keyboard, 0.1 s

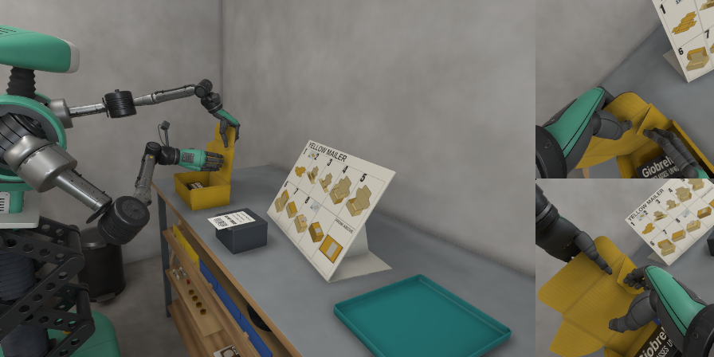R -211 272 1145, 38 26 89, 92 0 -39, 78, tips 15 0 125, 21 93 126, 4 93 125, -13 94 121, -28 94 107. L -143 224 1160, -8 100 -4, -90 -9 -43, 0, tips 15 -39 124, 21 -51 126, 4 -51 125, -12 -49 122, -27 -48 109. Base. Camera 1224, 1 29 96, 100 -4 0

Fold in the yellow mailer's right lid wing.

R> d1 w2
